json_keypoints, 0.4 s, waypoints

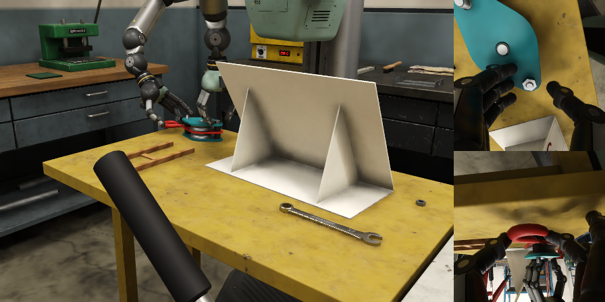R 383 -183 896, -24 64 -73, -94 -35 0, 42, tips 0 -32 144, 23 78 145, 0 28 145, -23 78 145. L 288 -22 932, 0 0 -100, -99 14 0, 43, tips 0 32 145, 23 -24 147, 0 -28 146, -23 -25 146. Base. Camera 864 1139 1263, -44 -84 -32, -89 46 0
{"right": {"points": [411.6, -260.1, 983.3, 411.9, -172.1, 896.0, 353.8, -193.8, 896.0], "thumb": [0.0, -32.1, 144.2], "index": [23.0, 77.9, 145.3], "middle": [0.0, 27.7, 145.2], "ring": [-23.0, 78.1, 144.6]}, "left": {"points": [287.9, -21.8, 1052.3, 257.2, -17.9, 932.2, 319.0, -26.9, 932.3], "thumb": [0.0, 32.4, 145.1], "index": [23.0, -24.1, 146.6], "middle": [0.0, -27.9, 146.3], "ring": [-23.0, -24.5, 146.4]}, "base": [0.0, 0.0, 0.000]}

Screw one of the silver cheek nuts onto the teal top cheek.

{"right": {"points": [410.6, -259.8, 978.9, 403.3, -175.2, 891.0, 359.1, -192.2, 891.0], "thumb": [0.0, -12.4, 139.2], "index": [23.0, 78.6, 144.7], "middle": [0.0, 0.4, 135.8], "ring": [-23.0, 77.8, 144.8]}, "left": {"points": [288.0, -21.8, 1058.3, 247.9, -16.6, 938.2, 328.3, -28.2, 938.3], "thumb": [0.0, 39.0, 145.1], "index": [23.0, -37.8, 146.7], "middle": [0.0, -40.3, 146.3], "ring": [-23.0, -36.9, 146.5]}, "base": [-0.2, -0.4, 0.000]}
